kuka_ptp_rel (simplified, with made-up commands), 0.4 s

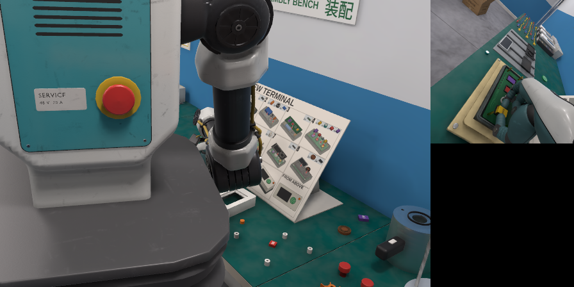R joints 18 11 72 28 -57 -30, 530 -282 25, 0 0 -100, 93 36 0, 4, tips 18 33 106, 18 58 108, 7 45 62, -10 43 56, -22 41 51. Torso joints 458. Base. Camera -538 -28 625, 88 -24 -41, -24 -97 5

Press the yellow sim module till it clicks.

PTP_REL {A1 -0.43, A2 0.24, A3 2.20, A4 -0.28, A5 -1.57, A6 0.99}
GRIP(11.3)
SET_thumb({thumb_x 0.0, thumb_y -3.8, thumb_z 0.5})
SET_index({index_x -0.3, index_y 6.7, index_z 0.2})
SET_middle({middle_x 0.0, middle_y -0.5, middle_z 3.6})
SET_ring({ring_x 0.1, ring_y -1.3, ring_z 2.7})
SET_little({little_x -0.7, little_y 0.3, little_z 1.3})
